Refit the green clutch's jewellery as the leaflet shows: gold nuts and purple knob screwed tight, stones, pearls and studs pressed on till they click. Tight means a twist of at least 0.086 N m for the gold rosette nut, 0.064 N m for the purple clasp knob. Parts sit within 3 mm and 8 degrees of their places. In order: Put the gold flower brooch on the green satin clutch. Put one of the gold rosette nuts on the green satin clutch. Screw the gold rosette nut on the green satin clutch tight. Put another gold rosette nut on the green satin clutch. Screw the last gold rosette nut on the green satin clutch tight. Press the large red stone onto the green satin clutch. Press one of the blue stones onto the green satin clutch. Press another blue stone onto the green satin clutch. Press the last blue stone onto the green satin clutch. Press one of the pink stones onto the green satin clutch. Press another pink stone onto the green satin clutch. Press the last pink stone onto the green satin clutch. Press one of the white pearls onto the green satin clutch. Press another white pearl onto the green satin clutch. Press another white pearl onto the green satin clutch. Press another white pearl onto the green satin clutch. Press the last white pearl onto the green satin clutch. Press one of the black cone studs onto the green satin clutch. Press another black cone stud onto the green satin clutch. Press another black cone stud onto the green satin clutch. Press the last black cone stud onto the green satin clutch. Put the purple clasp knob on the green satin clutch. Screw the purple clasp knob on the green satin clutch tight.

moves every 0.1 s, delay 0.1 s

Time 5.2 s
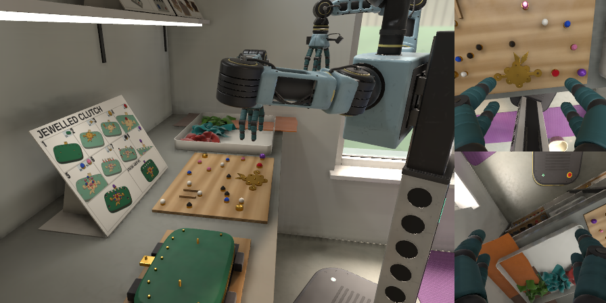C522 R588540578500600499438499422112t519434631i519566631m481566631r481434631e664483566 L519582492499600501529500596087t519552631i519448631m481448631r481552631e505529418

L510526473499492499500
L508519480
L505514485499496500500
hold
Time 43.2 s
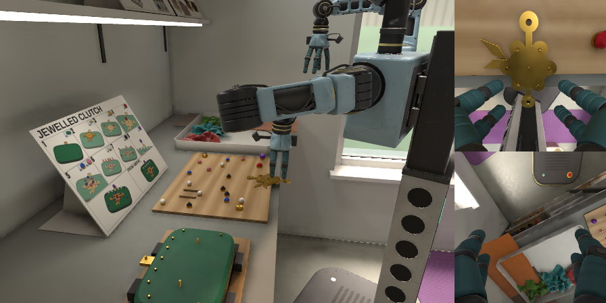C522 R588540578500600499438499422112t519434631i519566631m481566631r481434631e664483566 L540611483499600500521500598076t519547628i519455626m481455626r481545627e506544416

Lt500509501i500489501m500489501r500511501
Lt500504500
hold
Lt500495500i500506500m500507500r500494500
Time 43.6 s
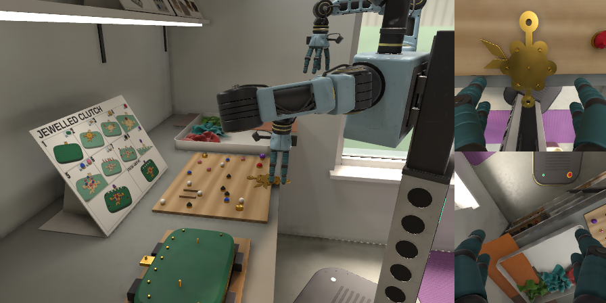C522 R588540578500600499438499422112t519434631i519566631m481566631r481434631e664483566 L540611483499600500521500598112t519566631i519434631m481434631r481566631e506544416

L501501499t500488500i500512500m500512500r500488500
L501503499t500489500i500511500m500512500
L501504498t500490499i500511499m500511499r500490499
L501505498t500489500i500511500m500511500r500490500
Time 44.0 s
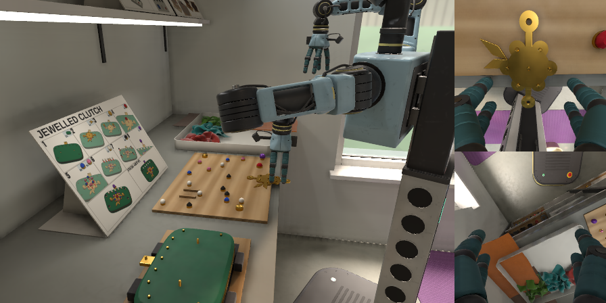C522 R588540578500600499438499422112t519434631i519566631m481566631r481434631e664483566 L540611483499600500521500598093t519554631i519445631m481446631r481555632e506544416

L500504498t500490500i500510500m500510500r500489500
L500504498t500495500i500505500m500505500r500496500
L500504498t500497500i500504500m500504500r500496500
L501505499t500499500i500501500m500501500r500499500
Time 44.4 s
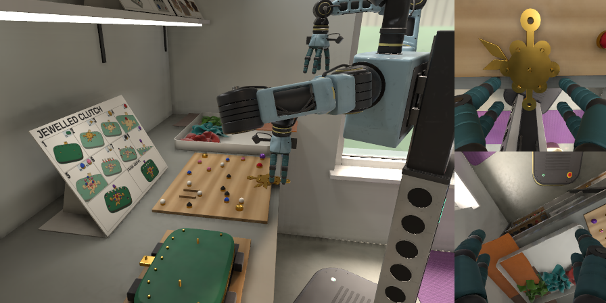C522 R588540578500600499438499422112t519434631i519566631m481566631r481434631e664483566 L540613482499600500521500598073t519544631i519455631m481455631r481546632e506544416

L501504499t500494500i500509500m500510500r500491500
L501504500t500499500i500501500m500501500r500498500
L501505500t500495500i500509500m500509500r500492500
L501507499t500502500i500498500m500497500r500502500
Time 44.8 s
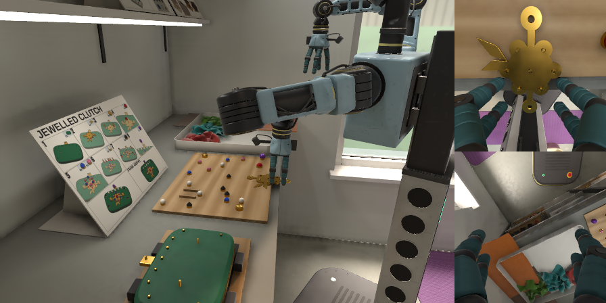C522 R588540578500600499438499422112t519434631i519566631m481566631r481434631e664483566 L540614482499600500521500598065t519541631i519459631m481460631r481541632e506545416

L501509499
L501509499
L500508500i500497500
L500509499t500502500i500497500
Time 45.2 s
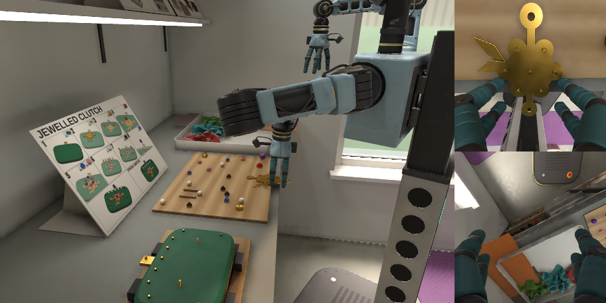C522 R589540578499600499438499422112t519434631i519566631m481566631r481434631e664483566 L541616482498600500521500598066t519541631i519459631m481458631r481543632e506546416

Lt500503500i500496500
L500509499499500498500
Lt500504501
L500508499i500496501
Lt500505501i500496501
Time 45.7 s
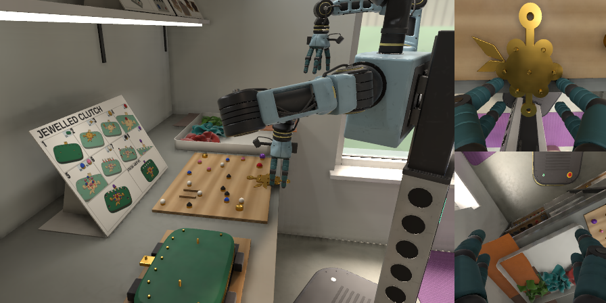C522 R589540578499600499438499422112t519434631i519566631m481566631r481434631e664483566 L541616482498600501521500598066t519541631i519458630m481458631r481543632e506546416

Li500495501
L499507499t499506500
L499504500
L498501500t499507500i500494501
L498498500
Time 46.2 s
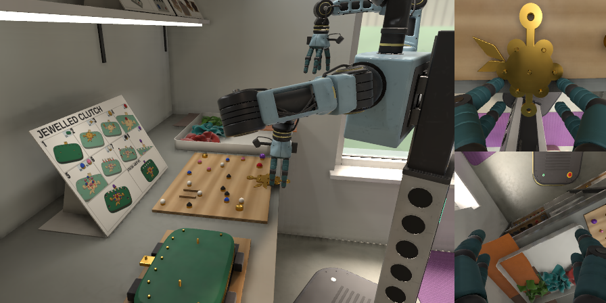C522 R589540578499600499438499422112t519434631i519566631m481566631r481434631e664483566 L541616482498600500521500598067t518542631i519458631m481458631r481543632e506546416

L498497500i500494501
L499498499500500498500t500501500i500499500m500501500
L501498499500500497500t501491500i500513499m500511499r500490499
L502500498500500497500t501482499i500526497m500523497r500478497
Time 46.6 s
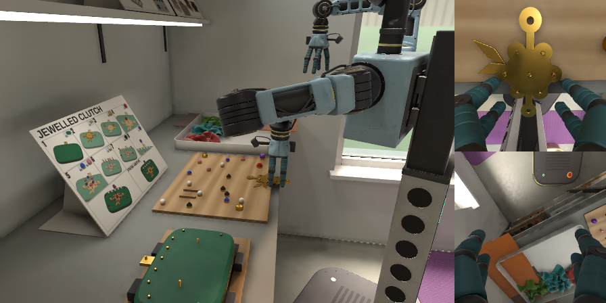C522 R588540578500600499438499422112t519434631i519566631m481566631r481434631e664483566 L540616483500600500521500598077t518547631i519454632m481458631r481543632e506546416

L502500499499501497500t500475497i500536493m500533493r500467493
L502501499499500497500t500504500i500493500m500490500r500508500
L501502499499500497500t500513501i500480502m500480502
L501504499t500518501i500474501
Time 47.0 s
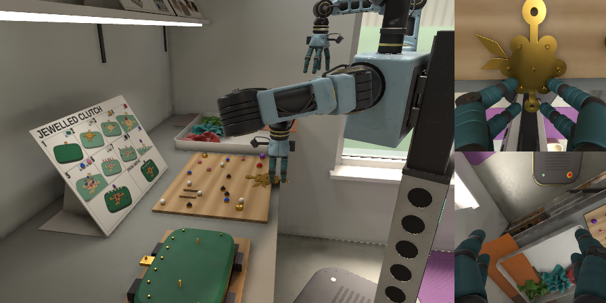C522 R589540578500600499438499422112t519434631i519566631m481566631r481434631e664483566 L540616482503600499521500598045t518533631i519472630m481474630r481527630e506545415

L501504499i500486500e499498501
L501506499t500506500i500490500
L501507499i500495500
L501509499t500503500i500497500
